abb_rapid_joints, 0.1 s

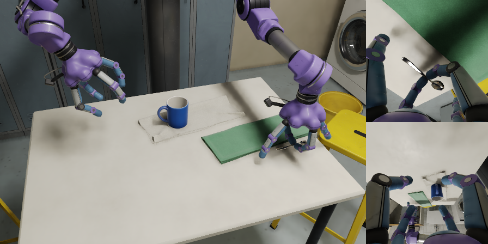R joints 5 46 108 114 -115 -68, 500 -330 187, 9 49 -87, -59 73 35, 104, tips 0 -62 178, 62 0 179, 0 62 179, -62 0 179. L joints 51 -3 35 28 -99 33, 764 220 42, 7 0 -100, -100 -1 -7, 1, tips 0 10 163, 122 0 174, 0 -11 163, -132 0 169. Camera 1371 -390 769, -73 26 -63, 33 94 1
T_ROB_R: MoveAbsJ [5.0,46.0,107.9,114.1,-115.0,-68.3], vmax, fine, tool0;
T_ROB_R: g_MoveTo 104.1;
T_ROB_R: Set_thumb [0.0,-61.7,178.5];
T_ROB_R: Set_index [62.1,0.3,179.0];
T_ROB_R: Set_middle [0.3,62.0,178.6];
T_ROB_R: Set_ring [-62.1,-0.2,179.1];
T_ROB_L: MoveAbsJ [51.2,-3.0,34.8,28.3,-98.6,33.3], vmax, fine, tool0;
T_ROB_L: g_MoveTo 1.5;
T_ROB_L: Set_thumb [0.0,10.2,162.7];
T_ROB_L: Set_index [122.2,-0.1,173.6];
T_ROB_L: Set_middle [-0.2,-10.8,162.8];
T_ROB_L: Set_ring [-132.0,-0.1,169.1];

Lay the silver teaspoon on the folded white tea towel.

T_ROB_R: MoveAbsJ [5.1,45.9,107.9,114.1,-115.1,-68.3], vmax, fine, tool0;
T_ROB_R: g_MoveTo 104.6;
T_ROB_R: Set_thumb [0.0,-61.6,178.5];
T_ROB_R: Set_index [62.2,0.3,178.9];
T_ROB_R: Set_middle [0.3,62.2,178.6];
T_ROB_R: Set_ring [-62.0,-0.2,179.2];
T_ROB_L: MoveAbsJ [44.9,-3.2,46.6,34.5,-109.1,45.3], vmax, fine, tool0;
T_ROB_L: g_MoveTo 0.0;
T_ROB_L: Set_thumb [0.0,7.1,160.6];
T_ROB_L: Set_index [121.9,-0.1,173.8];
T_ROB_L: Set_middle [-0.2,-6.0,158.8];
T_ROB_L: Set_ring [-132.2,-0.1,169.2];
